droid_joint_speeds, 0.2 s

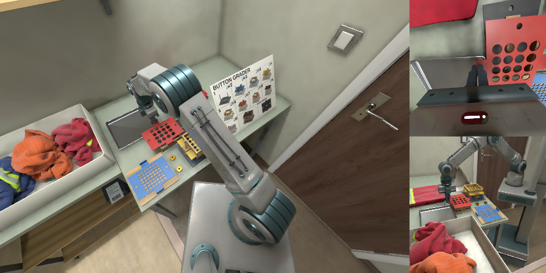R joints -51 51 -4 74 3 55 93, 471 476 69, 0 0 -100, -72 -69 0, 3. Torso joints 505. Base. Head 6 57. Camera -7 157 703, 54 5 -84, 10 -100 0

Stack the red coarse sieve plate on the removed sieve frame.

[0.00, 0.02, 0.00, -0.01, 0.00, -0.01, 0.00, 1.00, 0.000, 0.000, 0.000, 0.00, 0.00, 0.00]
